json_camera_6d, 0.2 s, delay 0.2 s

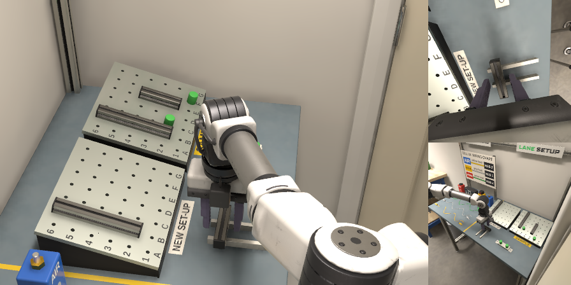R 14 136 1149, -1 77 64, 99 10 -11, 42. Camera 882, 1 -76 -64
{"arm": {"position": [0.014, 0.136, 1.149], "rotation": [0.149, -0.636, 0.757, 0.989, 0.102, -0.108], "gripper": 0.042}}

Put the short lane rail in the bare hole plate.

{"arm": {"position": [0.014, 0.141, 1.153], "rotation": [0.149, -0.636, 0.757, 0.989, 0.103, -0.108], "gripper": 0.029}}
